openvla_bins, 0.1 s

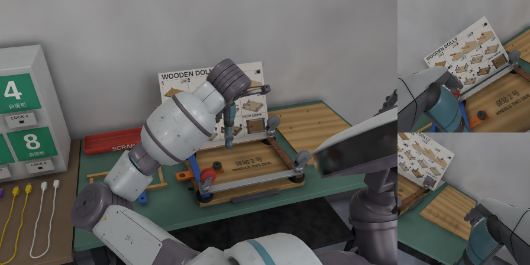R 605 -22 962, -1 83 56, -22 -55 81, 119, tips 21 -13 152, 30 130 154, 6 130 155. L 70 -7 988, 3 82 57, 25 55 -80, 119, tips 21 14 152, 30 -130 154, 6 -130 154. Base. Camera 771, -3 -82 -57

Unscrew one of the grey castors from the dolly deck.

128 130 129 127 128 131 255 128 128 128 128 128 128 128 128 128 128 128 128 128 128 128 255 128 128 128 128 128 128 128 128 128 128 128 128
